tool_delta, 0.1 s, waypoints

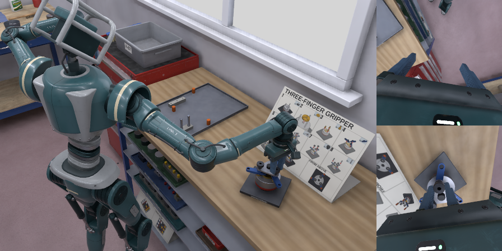R 318 888 922, 0 100 0, -84 0 -54, 27. L -494 726 1478, 0 100 0, -100 0 3, 110. Base. Camera 1023, -1 60 80, 100 1 0

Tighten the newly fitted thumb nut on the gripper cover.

R500500500500500500515 L500500499 B500500500
